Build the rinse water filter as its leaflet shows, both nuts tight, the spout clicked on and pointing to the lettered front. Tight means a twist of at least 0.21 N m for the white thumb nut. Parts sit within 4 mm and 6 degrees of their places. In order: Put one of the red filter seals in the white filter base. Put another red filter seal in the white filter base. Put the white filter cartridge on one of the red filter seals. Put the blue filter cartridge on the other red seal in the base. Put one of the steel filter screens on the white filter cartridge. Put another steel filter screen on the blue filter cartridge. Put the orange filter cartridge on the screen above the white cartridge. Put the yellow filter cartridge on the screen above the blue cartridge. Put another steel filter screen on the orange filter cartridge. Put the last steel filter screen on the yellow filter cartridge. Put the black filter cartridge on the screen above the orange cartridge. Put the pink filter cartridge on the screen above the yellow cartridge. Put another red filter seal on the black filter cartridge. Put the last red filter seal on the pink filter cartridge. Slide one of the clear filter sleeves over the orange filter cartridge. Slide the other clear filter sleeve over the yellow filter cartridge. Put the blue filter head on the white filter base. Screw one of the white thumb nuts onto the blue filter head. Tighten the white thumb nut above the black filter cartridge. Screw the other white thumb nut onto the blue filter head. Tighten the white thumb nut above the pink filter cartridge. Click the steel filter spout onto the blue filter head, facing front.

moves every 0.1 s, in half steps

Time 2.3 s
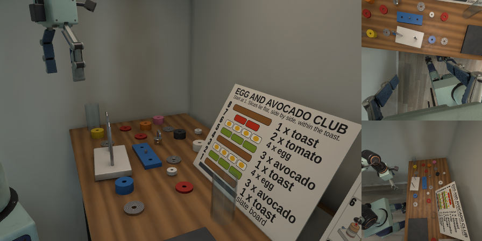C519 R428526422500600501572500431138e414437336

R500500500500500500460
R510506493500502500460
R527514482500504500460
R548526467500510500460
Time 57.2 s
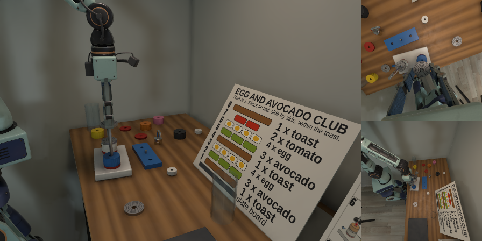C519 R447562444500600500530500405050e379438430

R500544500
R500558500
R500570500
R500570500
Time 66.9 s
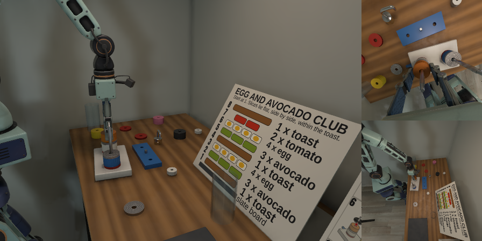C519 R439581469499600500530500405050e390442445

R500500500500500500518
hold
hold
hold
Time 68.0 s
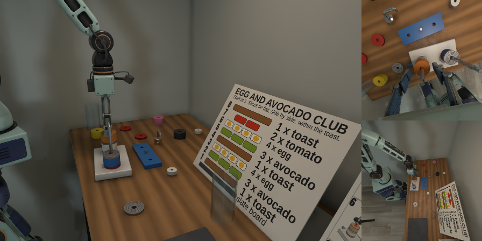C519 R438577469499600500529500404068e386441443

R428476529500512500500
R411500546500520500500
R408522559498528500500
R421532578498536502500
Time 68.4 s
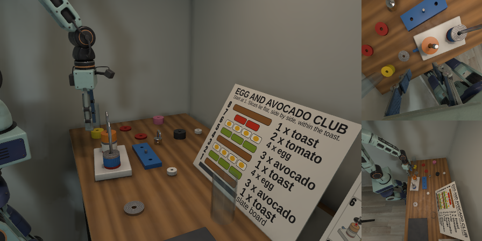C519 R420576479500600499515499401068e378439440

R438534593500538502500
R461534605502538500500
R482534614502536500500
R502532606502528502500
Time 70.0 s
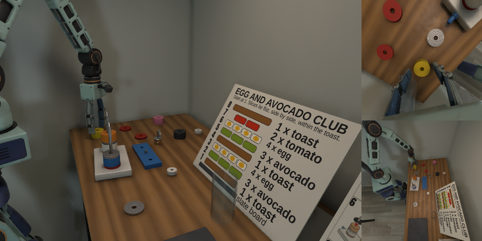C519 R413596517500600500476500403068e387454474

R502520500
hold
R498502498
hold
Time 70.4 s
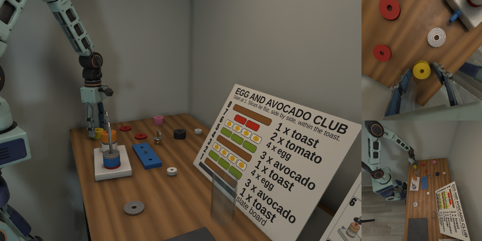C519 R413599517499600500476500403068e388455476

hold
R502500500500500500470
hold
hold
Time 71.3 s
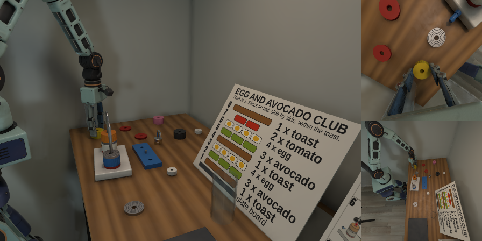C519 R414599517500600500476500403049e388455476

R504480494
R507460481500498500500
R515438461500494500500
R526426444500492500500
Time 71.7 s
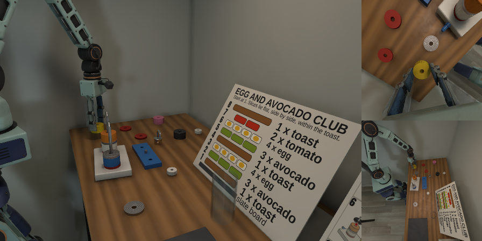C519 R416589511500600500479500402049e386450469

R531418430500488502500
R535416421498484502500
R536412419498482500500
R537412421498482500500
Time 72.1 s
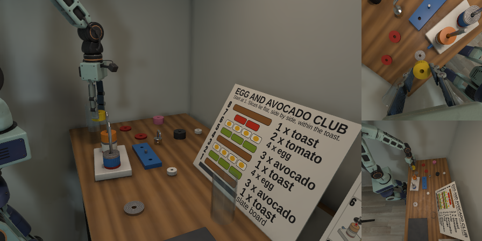C519 R424570494500600501491501400049e381441448

R534412419498480500500
R536418419498478500500
R542430411498476500500
R545448405498474500500
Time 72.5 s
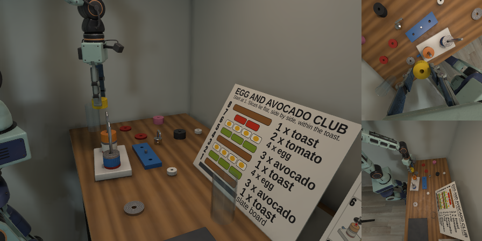C519 R433553475500600501508501400049e373437431

R549474396498474500500
R550496392498474500500
R547506396498478500500
R542508409498482500500
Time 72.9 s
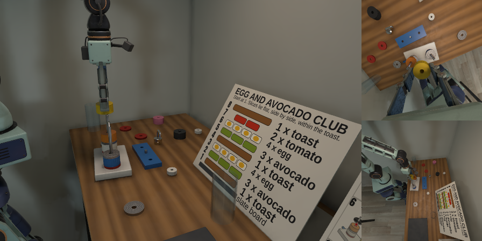C519 R443552453499600501525501403049e372437427

R533508429498488498500
R523508454498494498500
R512504477
hold
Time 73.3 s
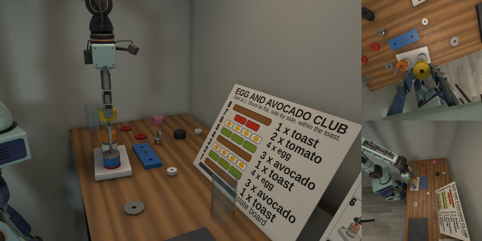C519 R448553444500600500530500404049e374437427

hold
hold
hold
R500502500
R500506498
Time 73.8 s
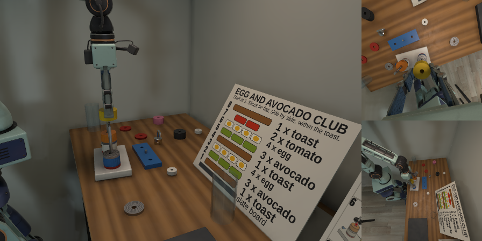C519 R448553444500600500530500404049e374437428

R500512498
R500516498
R500518500
R500522500
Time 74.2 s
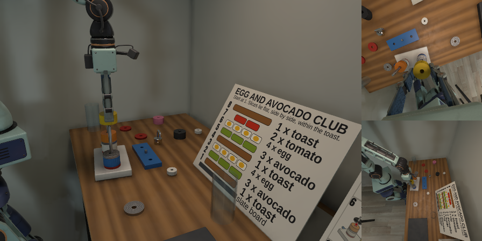C519 R447556444500600500529500404049e376438429

R500526500
R500532500
R500540500
R500554500
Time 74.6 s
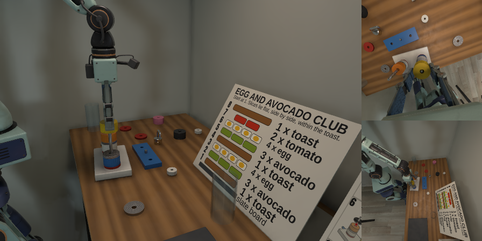C519 R447562444499600500530500404049e380438432

R500564500
R498564500
R498556500
R498540500
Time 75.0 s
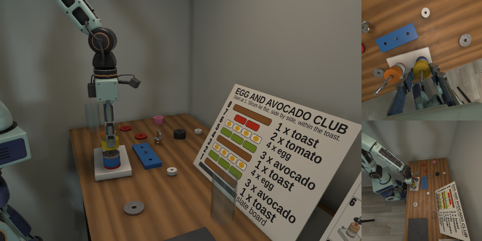C519 R447577444499600500530500404049e390441439

R500528500
R500514500
hold
hold
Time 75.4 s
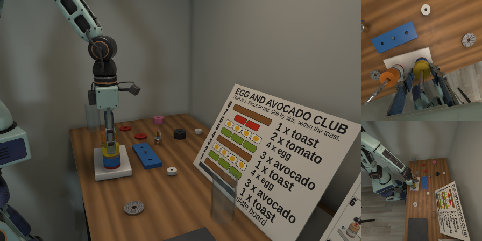C519 R447581444500600500530500404049e393442440

hold
R500500500500500500518
hold
hold
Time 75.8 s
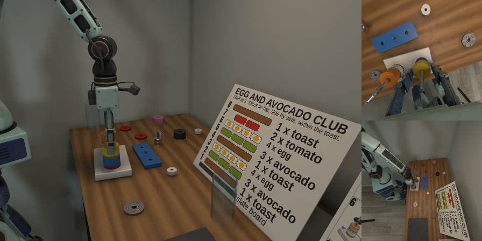C519 R447581444500600500530500404063e393442440

hold
hold
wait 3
R510484497
R526468494
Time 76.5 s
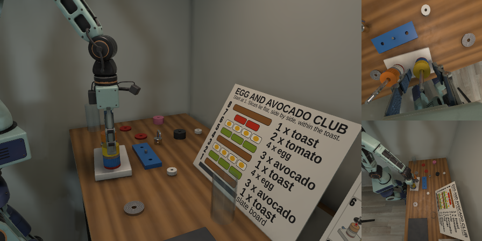C519 R447581444500600500530500404067e392442440

R551466484
R572476471
R587498454
R588518440
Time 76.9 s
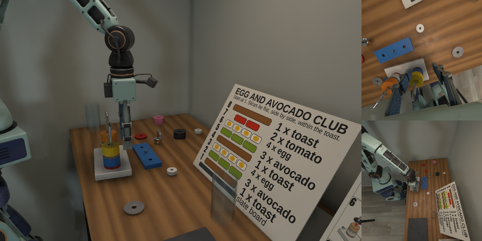C519 R463575437499600500530500404068e399444440

R573534425
R552542410
R527548402
R507548401500498496500
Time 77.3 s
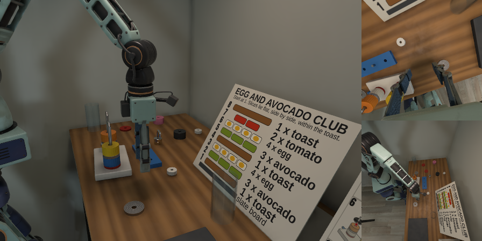C519 R474582421499600500530501404068e415452436

R491546406
R484540417
R484532439
R485524461
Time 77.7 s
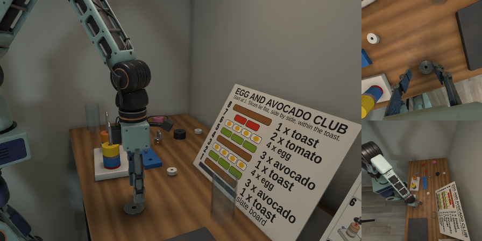C519 R473593401500600501531501405068e422456427

R491512481
hold
hold
hold
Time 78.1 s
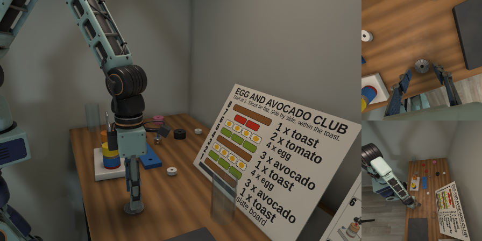C519 R471594398500600500531500405068e422456425

hold
R500516500
R500532500
R500534498
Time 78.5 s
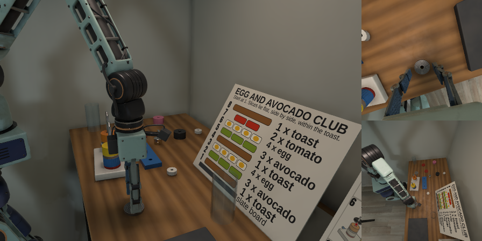C519 R471598398500600500531500405067e424458425

R500524498
R498512500
hold
R500500500
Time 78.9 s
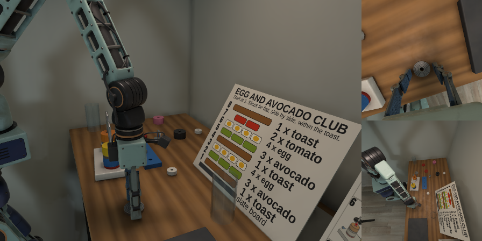C519 R471601398500600500530500405068e426460424

hold
R500500500500500500471
hold
hold
hold
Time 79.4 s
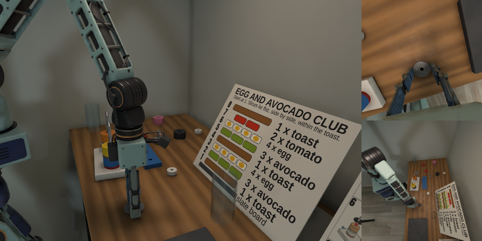C519 R471601398500600500530500405050e426460424

hold
hold
hold
hold
R501482510
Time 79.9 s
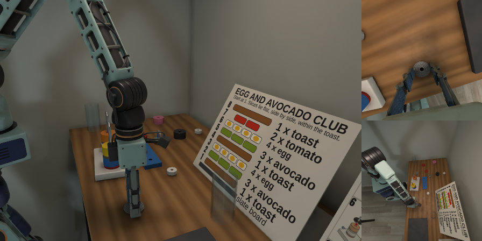C519 R471601398500600500530500405050e426460424

R500462522
R495444542
R492434563
R489426577500500502500
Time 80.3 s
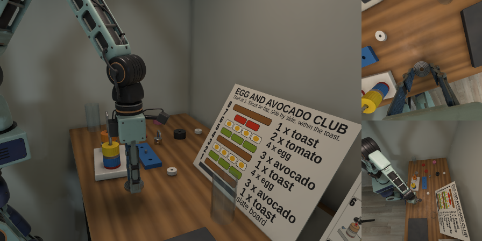C519 R470588409501600500530500405050e417453430

R486422585
R480420588
R476420586
R472420584
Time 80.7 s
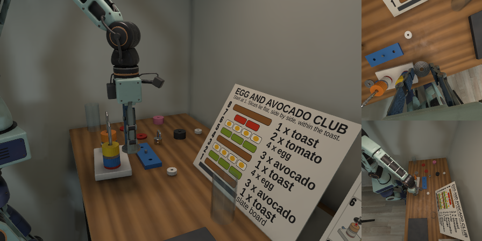C519 R465570428501600500530499405050e400444436

R468422582
R462426585
R456436587
R448462590
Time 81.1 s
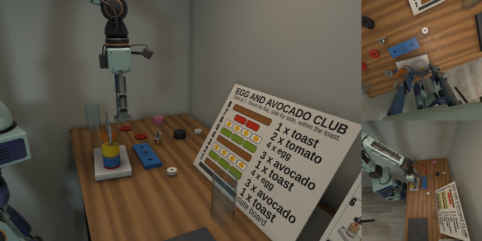C519 R456555447501600500530499405050e383439434

R438486593
R436500589
R439504577
R452508554
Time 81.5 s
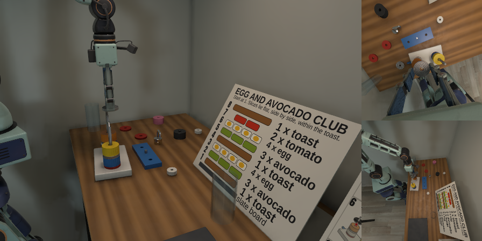C519 R443554465501600500530499405050e376438432

R468508534
R485504517
R496500504500500502500
R500500500
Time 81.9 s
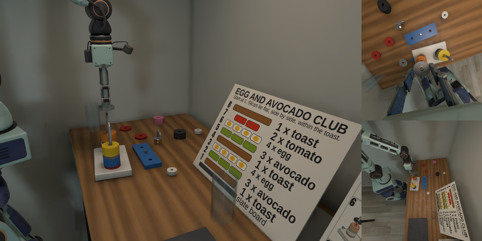C519 R439555468500600500530500405050e375438432

hold
R500502500
R498506500
R496514502
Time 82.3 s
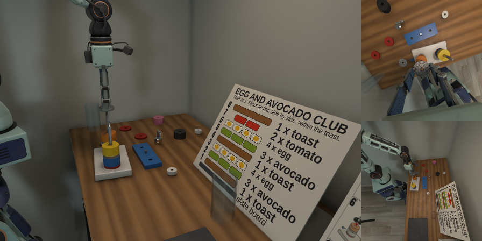C519 R439556468500600500530500405050e375438432

R498518502
R500518502
R500520500
R500526500
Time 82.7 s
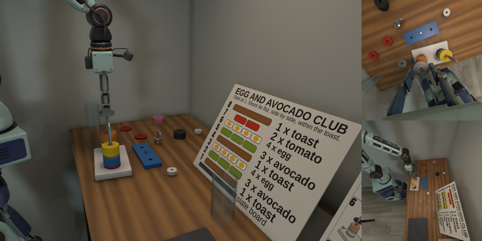C519 R439561469500600500530500405050e377438434

R500534500
R500542500
R498552500
R500554500
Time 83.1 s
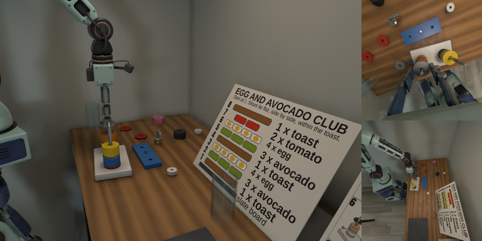C519 R439571469499600500530500405050e382439439

R500544500
R500530500
R500514500
R500504500
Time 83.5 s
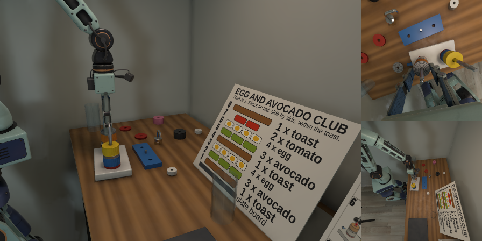C519 R439577469499600500530500405050e387441443

hold
hold
R500502500500500500518
hold
hold
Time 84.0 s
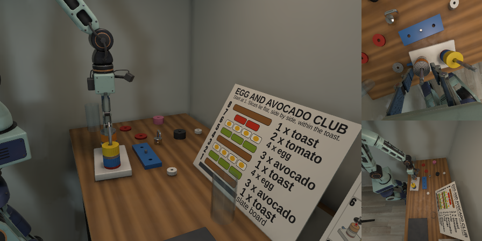C519 R439577469500600500530500405061e387441443

hold
hold
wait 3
R511488513500504500500
R526478530500510500500
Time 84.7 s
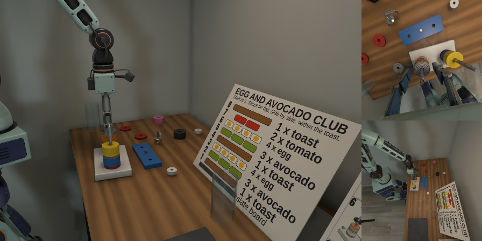C519 R440576470500600500529500404068e387441443

R540476555500522500500
R545480575500534500500
R528494580498546500500
R501514574500554500500
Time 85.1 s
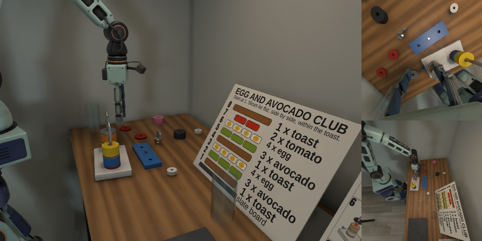C519 R447572484499600499504499400068e391444451

R470546562500552498500
R447574550500548498500
R432582533502538498500
R433572521502526498500
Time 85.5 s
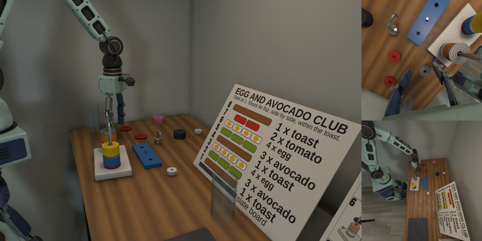C519 R437586496500600499469499405068e391449463

R447552510502516500500
R462536505500508500500
R480518501500504500500
hold
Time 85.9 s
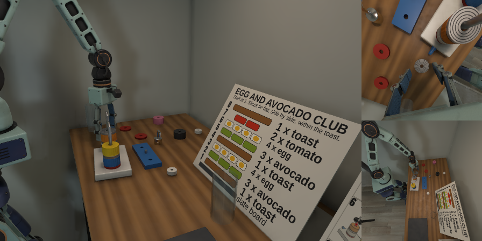C519 R429595497500600499461499408068e391451468

hold
hold
R502518500
R502532498
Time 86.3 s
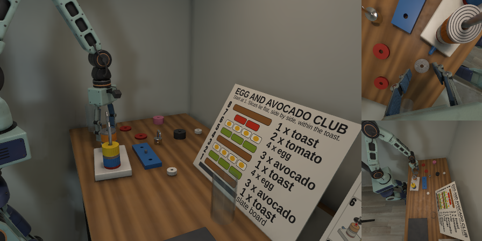C519 R429596497500600500461500408068e392451469

R502532498
R500524500
R500514500
hold
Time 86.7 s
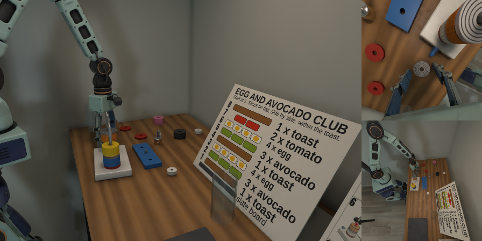C519 R429602497500600499461499408068e395454472

hold
hold
R500500500500498500470
hold
